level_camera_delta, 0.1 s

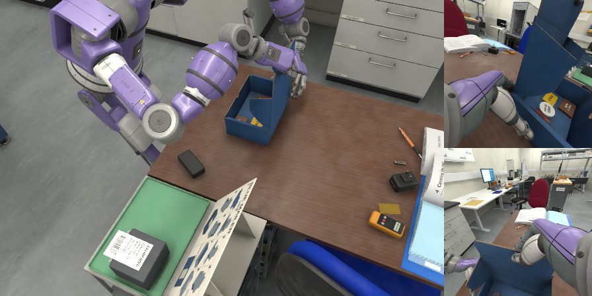R 155 740 860, 23 83 52, 91 0 -41, 0, tips 15 38 124, 21 50 125, 4 51 124, -12 51 122. L 184 963 993, -58 70 -42, -59 0 81, 94, tips 15 8 124, 21 -101 126, 4 -101 126, -13 -102 122. Base. Camera 1771, -3 80 60, 100 4 0

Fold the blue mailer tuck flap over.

R498501501499500498500t504531485i499486492m501494497r501496498 L500500500500500500499t500500500i500501500m500500500r500500500 B500500500
